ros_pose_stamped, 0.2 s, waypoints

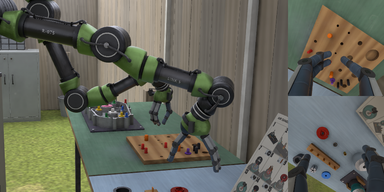R 707 -237 133, 0 -1 -100, 94 -34 0, 126, tips 0 -75 146, 12 74 147, -12 74 147. L 574 283 113, -6 -5 -100, 68 73 -8, 22, tips 0 20 146, 12 -19 146, -12 -19 146. Base. Camera 668 -1392 567, -10 97 -20, 99 11 3
right_pose: {position: {x: 0.7071, y: -0.2369, z: 0.1333}, orientation: {x: 0.818, y: 0.575, z: -0.003, w: 0.002}}
right_gripper: {position: 0.1261}
right_thumb: {thumb_x: 0.0000, thumb_y: -0.0749, thumb_z: 0.1456}
right_index: {index_x: 0.0115, index_y: 0.0736, index_z: 0.1467}
right_middle: {middle_x: -0.0115, middle_y: 0.0736, middle_z: 0.1467}
left_pose: {position: {x: 0.5742, y: 0.2832, z: 0.1129}, orientation: {x: -0.367, y: -0.929, z: 0.035, w: 0.021}}
left_gripper: {position: 0.0223}
left_thumb: {thumb_x: 0.0000, thumb_y: 0.0202, thumb_z: 0.1455}
left_index: {index_x: 0.0115, index_y: -0.0192, index_z: 0.1463}
left_middle: {middle_x: -0.0115, middle_y: -0.0192, middle_z: 0.1463}
base: {forward: 0.0000, left: 0.0000, turn_left: 0.000}

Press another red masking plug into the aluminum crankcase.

right_pose: {position: {x: 0.7069, y: -0.2368, z: 0.1335}, orientation: {x: 0.818, y: 0.575, z: -0.003, w: 0.002}}
left_pose: {position: {x: 0.5966, y: 0.2363, z: 0.1004}, orientation: {x: -0.409, y: -0.911, z: 0.034, w: 0.023}}
left_thumb: {thumb_x: 0.0000, thumb_y: 0.0203, thumb_z: 0.1455}
left_index: {index_x: 0.0115, index_y: -0.0188, index_z: 0.1462}
left_middle: {middle_x: -0.0115, middle_y: -0.0191, middle_z: 0.1463}
